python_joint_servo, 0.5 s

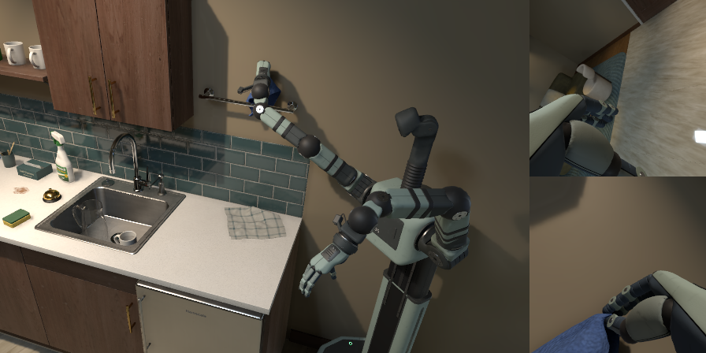R joints 130 12 -89 42 48 -41 14, 304 -675 1629, -52 -78 -35, -19 -29 94, 0, tips 9 35 103, 18 45 105, 4 48 107, -11 39 102. L joints 155 12 22 73 35 -42 -24, 601 212 1343, 0 0 -100, -100 0 0, 81, tips 13 10 103, 18 -89 104, 3 -89 105, -11 -90 102. Torso joints 833. Camera 1137 791 2086, -45 -74 -50, -87 48 7
right.servo_j([2.261, 0.205, -1.556, 0.730, 0.845, -0.711, 0.249])
right.gripper.move(0.000)
right.move_thumb(0.009, 0.035, 0.103)
right.move_index(0.018, 0.045, 0.105)
right.move_middle(0.004, 0.048, 0.107)
right.move_ring(-0.011, 0.039, 0.102)
left.servo_j([2.709, 0.204, 0.391, 1.269, 0.611, -0.737, -0.425])
left.gripper.move(0.081)
left.move_thumb(0.013, 0.010, 0.103)
left.move_index(0.018, -0.089, 0.104)
left.move_middle(0.003, -0.089, 0.105)
left.move_ring(-0.011, -0.090, 0.102)
torso.move(0.833)

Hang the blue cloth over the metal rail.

right.servo_j([2.221, 0.199, -1.589, 0.617, 0.822, -1.136, 0.242])
right.move_thumb(0.018, 0.070, 0.081)
right.move_index(0.015, 0.023, 0.093)
right.move_middle(0.004, 0.031, 0.098)
right.move_ring(-0.010, 0.038, 0.102)
left.servo_j([2.708, 0.204, 0.391, 1.268, 0.611, -0.737, -0.425])
